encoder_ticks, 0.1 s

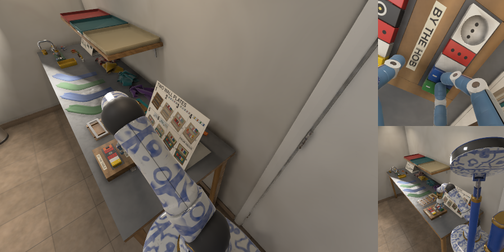R joints -10 47 -19 83 17 53 76, 601 -19 65, 0 0 -100, 1 -100 0, 41, tips 0 -66 147, 8 4 146, -9 4 146. Torso joints 476. Base. Head -39 45. Camera 2 100 743, 55 -44 -70, -63 -78 0
1935,2579,1836,2992,2243,2650,2913,41,0,-66,147,8,4,146,-9,4,146,476,0,0,2048,1607,2558

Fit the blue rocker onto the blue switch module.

1937,2582,1838,2991,2244,2650,2911,42,0,-66,147,8,7,147,-9,5,147,475,0,0,2048,1607,2558
